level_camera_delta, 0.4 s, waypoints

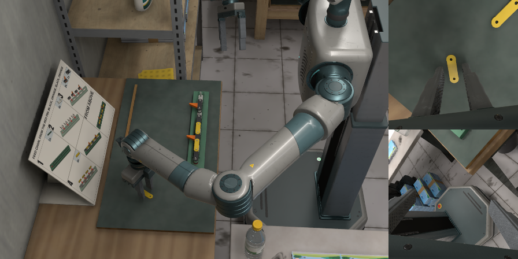R 110 1391 1481, 5 73 -68, -48 61 63, 128. L -206 1460 880, 0 100 0, 59 0 81, 32. Base. Camera 1496, -2 79 61, 100 3 0

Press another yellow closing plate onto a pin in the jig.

R500500500 L500512500500500500500 B500500500
